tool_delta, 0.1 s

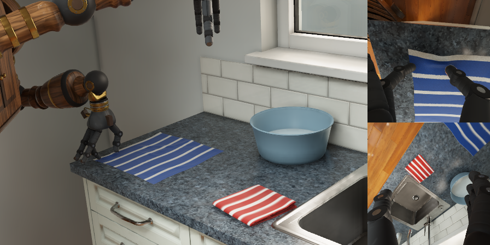R 41 272 1402, 0 100 0, 3 0 100, 126, tips 0 -75 145, 23 74 147, 0 74 147, -23 74 147. L -306 693 1715, 1 100 0, 73 -1 68, 51, tips 0 38 145, 23 -98 133, 0 -30 147, -23 -102 129. Camera 718, -3 34 94, 100 8 0

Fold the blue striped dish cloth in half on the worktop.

R499502500500500500500 L501501500500500500496t500499500i500495496m500501500r500500500
